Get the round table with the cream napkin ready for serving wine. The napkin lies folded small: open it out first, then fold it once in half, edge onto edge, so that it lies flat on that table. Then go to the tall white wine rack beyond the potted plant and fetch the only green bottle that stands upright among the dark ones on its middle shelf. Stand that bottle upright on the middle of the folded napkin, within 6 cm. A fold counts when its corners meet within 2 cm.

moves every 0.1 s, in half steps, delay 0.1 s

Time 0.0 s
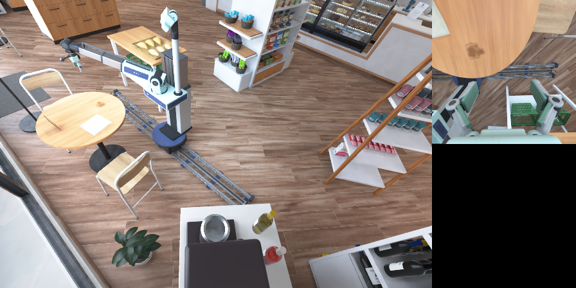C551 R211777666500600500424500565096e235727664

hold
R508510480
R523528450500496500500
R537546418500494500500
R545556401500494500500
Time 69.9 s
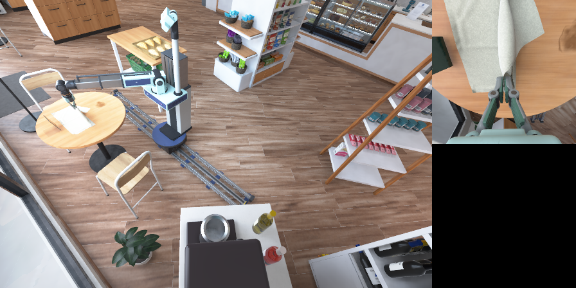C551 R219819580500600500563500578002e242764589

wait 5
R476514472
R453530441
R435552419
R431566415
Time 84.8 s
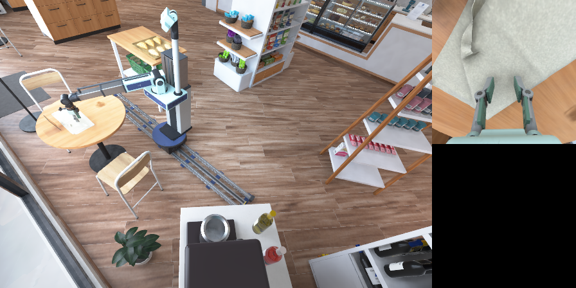C551 R216849573500600501485499599040e239790582

hold
hold
hold
R500502496500500500490
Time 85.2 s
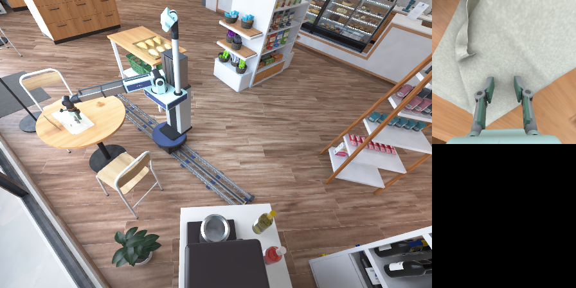C551 R216852572499600501485499599040e239793583

R500500492502500500490
R502500488502500500490
R502500488502500500490
R502502492502500500490
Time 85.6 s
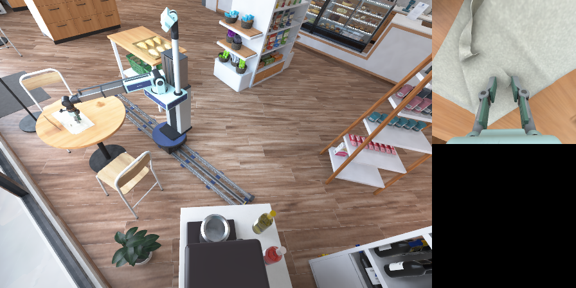C551 R216852571499600501485499599027e239792581

hold
hold
hold
R500502494500500498491
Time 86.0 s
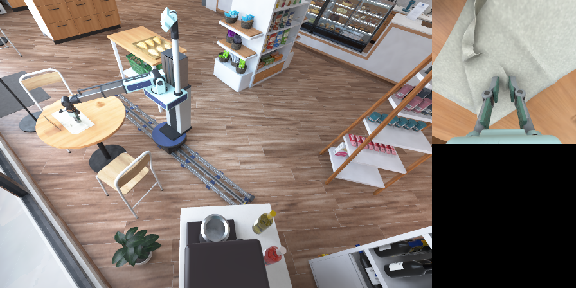C551 R216852570499600501485498599020e239792580

R502502490500500498490
R502502488500500500496
R502502488
hold
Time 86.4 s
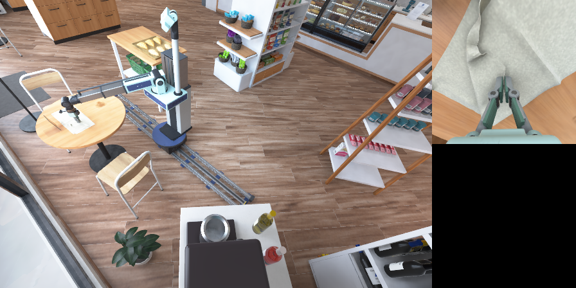C551 R217852569500600501485499599003e239793579

hold
hold
R500502498500500500495
hold
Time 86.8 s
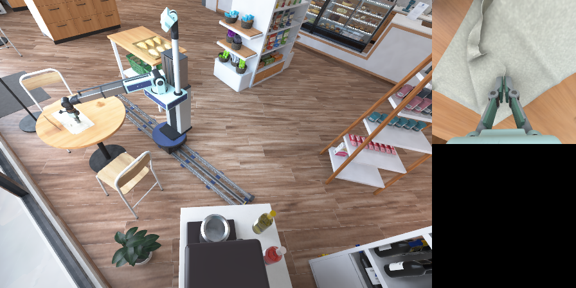C551 R217852568500600501485499599002e239793579

hold
hold
R500490496
R502468490498500498500
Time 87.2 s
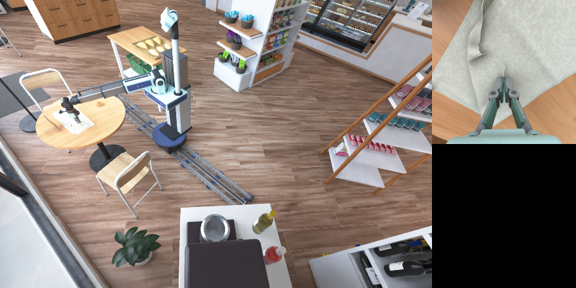C551 R217852568499600501485499599002e239793578

R504446476
R506434460498502500500
R506444458
R504466472
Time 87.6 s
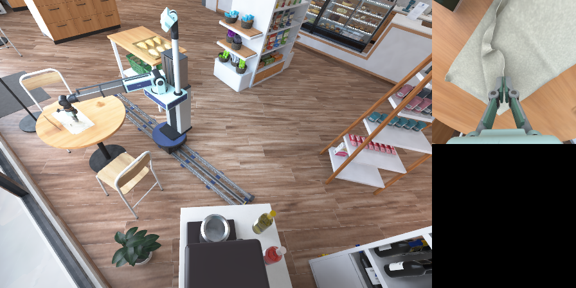C551 R217843564500600500485500599002e240786576

hold
hold
hold
hold
R506490466500502500500
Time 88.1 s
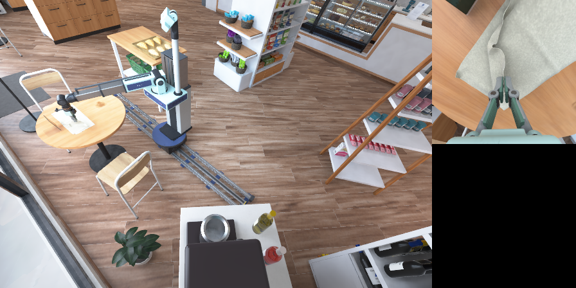C551 R218840561500600500486500599002e240783573

R513482430500504500500
R517492400500506500500
R519512396
R517538410498504500500
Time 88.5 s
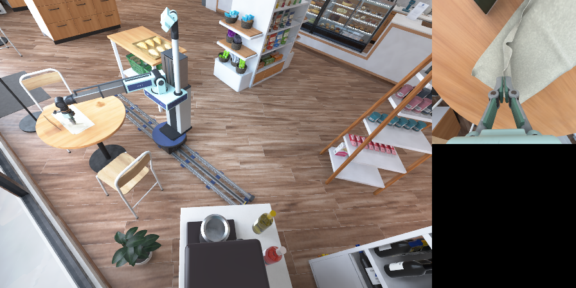C551 R220839548500600501488499599002e242782560

R513554428498504500500
R509558454
R504554472
R502536488
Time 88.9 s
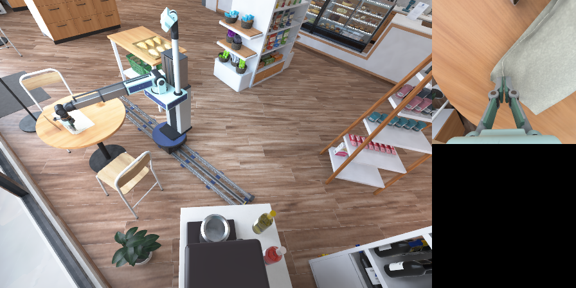C551 R222847538500600500490500599002e243787553

R500518496
hold
hold
hold
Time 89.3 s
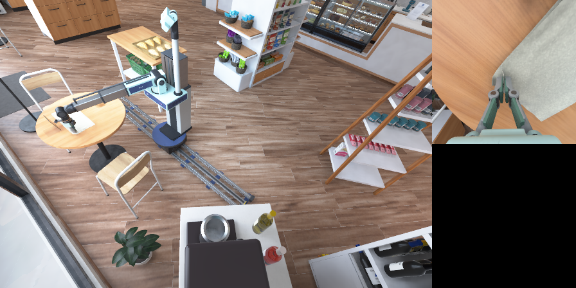C551 R222851537500600500490500600002e243792551

R500502496500500500512
R502506490500500500524
R502506486
R502504482
R502502468
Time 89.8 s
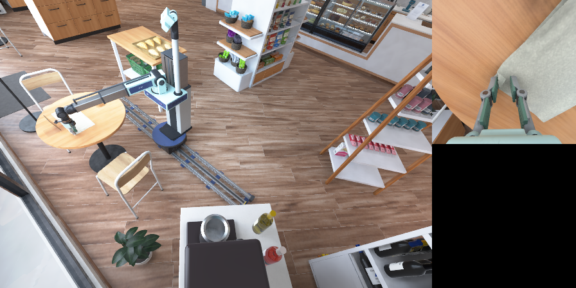C551 R222852536500600500490500600026e243792550

R505500454
R507500442
R507496440
R505474450
